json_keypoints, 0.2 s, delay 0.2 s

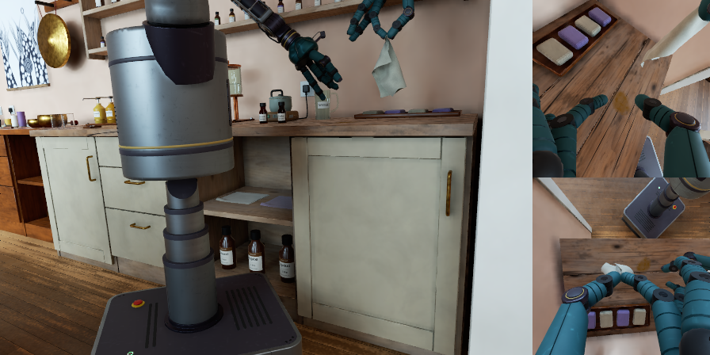R 784 56 1227, -25 -12 -96, -70 71 9, 0, tips 0 -16 233, 37 124 232, 0 10 234, -37 139 227. L 658 241 1070, 59 -41 -70, -28 -91 30, 59, tips 0 45 232, 37 -164 206, 0 -43 235, -37 -157 213. Camera -14 -1203 992, 24 95 -20, 97 -25 -5
{"right": {"points": [814.0, 70.9, 1342.4, 790.9, 49.0, 1226.3, 777.0, 63.2, 1228.1], "thumb": [0.0, -15.5, 232.8], "index": [36.8, 124.5, 232.3], "middle": [0.0, 10.5, 234.3], "ring": [-36.8, 138.6, 226.5]}, "left": {"points": [587.7, 290.1, 1153.8, 646.9, 205.0, 1081.4, 669.0, 277.5, 1057.9], "thumb": [0.0, 45.0, 231.6], "index": [36.8, -164.2, 206.4], "middle": [0.0, -42.6, 234.5], "ring": [-36.8, -157.4, 212.8]}}

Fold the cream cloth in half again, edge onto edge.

{"right": {"points": [809.5, 86.0, 1349.6, 785.1, 63.2, 1233.8, 770.7, 77.8, 1235.8], "thumb": [0.0, 15.3, 216.8], "index": [36.9, 124.3, 232.4], "middle": [0.0, -32.9, 209.9], "ring": [-36.9, 142.7, 224.2]}, "left": {"points": [596.7, 269.7, 1105.4, 661.4, 176.8, 1049.1, 698.3, 246.0, 1033.9], "thumb": [0.0, 45.2, 232.3], "index": [36.9, -164.5, 206.1], "middle": [0.0, -42.9, 235.0], "ring": [-36.9, -163.4, 206.8]}}
